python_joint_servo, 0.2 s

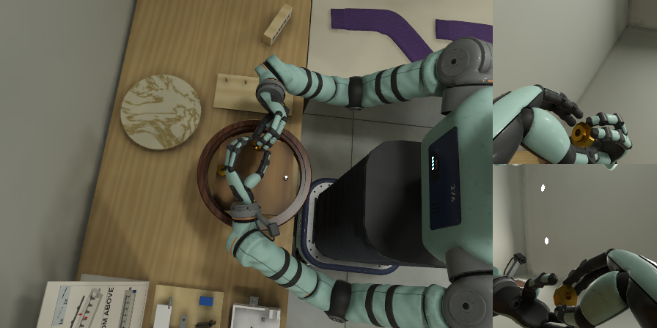R joints 32 12 0 103 137 -72 -77, 472 -38 1141, 42 90 -8, -47 29 83, 21, tips 13 21 104, 21 55 106, 5 55 105. L joints 38 11 -10 96 122 -59 29, 476 -25 1140, -42 -90 9, -85 36 -38, 39, tips 12 -13 104, 20 -65 106, 6 -65 105. Torso joints 266. Base. Camera 484 191 1841, 1 -25 -97, -99 -11 2
right.servo_j([0.567, 0.201, -0.005, 1.796, 2.396, -1.256, -1.349])
right.gripper.move(0.021)
right.move_thumb(0.013, 0.021, 0.104)
right.move_index(0.021, 0.055, 0.106)
right.move_middle(0.005, 0.055, 0.105)
left.servo_j([0.657, 0.186, -0.179, 1.678, 2.124, -1.025, 0.507])
left.gripper.move(0.039)
left.move_thumb(0.012, -0.013, 0.104)
left.move_index(0.020, -0.065, 0.106)
left.move_middle(0.006, -0.065, 0.105)
torso.move(0.266)
base.move(0.000, 0.000, 0.000)

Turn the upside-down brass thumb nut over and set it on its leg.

right.servo_j([0.556, 0.246, -0.009, 1.831, 2.390, -1.253, -1.301])
right.gripper.move(0.007)
right.move_thumb(0.014, 0.035, 0.101)
right.move_index(0.019, 0.047, 0.104)
right.move_middle(0.005, 0.048, 0.103)
left.servo_j([0.661, 0.222, -0.160, 1.662, 2.164, -1.060, 0.508])
left.gripper.move(0.040)
